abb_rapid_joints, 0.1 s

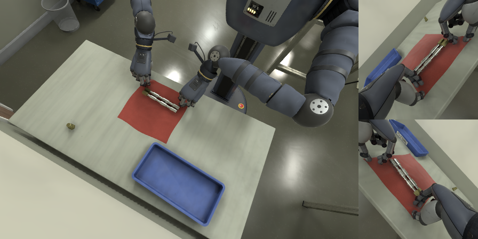R joints 29 74 -47 125 49 -50 32, 456 -274 895, 3 1 -100, 93 37 3, 12, tips 15 31 124, 23 58 126, 6 60 125, -10 40 66, -22 39 59. L joints 75 10 -98 111 -147 85 -88, 441 -83 895, 3 -1 -100, -97 25 -3, 13, tips 15 -32 124, 24 -59 126, 6 -61 125, -10 -40 66, -22 -39 60. Torso joints 707. Camera 756 48 1536, -33 -16 -93, -54 84 5
T_ROB_R: MoveAbsJ [28.7,74.0,-46.6,125.3,49.0,-50.3,32.4], vmax, fine, tool0;
T_ROB_R: g_MoveTo 12.3;
T_ROB_R: Set_thumb [15.0,31.5,124.3];
T_ROB_R: Set_index [23.4,58.0,125.9];
T_ROB_R: Set_middle [6.2,59.6,125.5];
T_ROB_R: Set_ring [-10.1,40.3,65.6];
T_ROB_R: Set_little [-21.6,39.3,59.4];
T_ROB_L: MoveAbsJ [75.0,10.1,-98.5,110.7,-146.6,85.0,-88.4], vmax, fine, tool0;
T_ROB_L: g_MoveTo 13.2;
T_ROB_L: Set_thumb [14.6,-31.6,124.2];
T_ROB_L: Set_index [24.1,-58.6,125.7];
T_ROB_L: Set_middle [6.1,-61.0,125.1];
T_ROB_L: Set_ring [-9.8,-40.1,66.0];
T_ROB_L: Set_little [-21.7,-39.4,59.7];
Set_torso [707.0];

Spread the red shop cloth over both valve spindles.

T_ROB_R: MoveAbsJ [28.8,73.4,-46.7,124.8,48.8,-50.3,32.1], vmax, fine, tool0;
T_ROB_R: g_MoveTo 3.9;
T_ROB_R: Set_thumb [14.9,35.4,124.2];
T_ROB_R: Set_index [23.4,52.0,125.9];
T_ROB_R: Set_middle [6.2,54.7,125.5];
T_ROB_R: Set_ring [-9.9,40.3,65.9];
T_ROB_R: Set_little [-21.4,39.3,59.4];
T_ROB_L: MoveAbsJ [75.0,10.1,-98.5,110.0,-146.6,84.5,-88.6], vmax, fine, tool0;
T_ROB_L: g_MoveTo 5.1;
T_ROB_L: Set_thumb [14.6,-35.5,124.2];
T_ROB_L: Set_index [24.1,-52.7,125.7];
T_ROB_L: Set_middle [6.1,-56.5,125.1];
T_ROB_L: Set_ring [-9.9,-40.6,66.1];
T_ROB_L: Set_little [-21.0,-39.4,59.7];
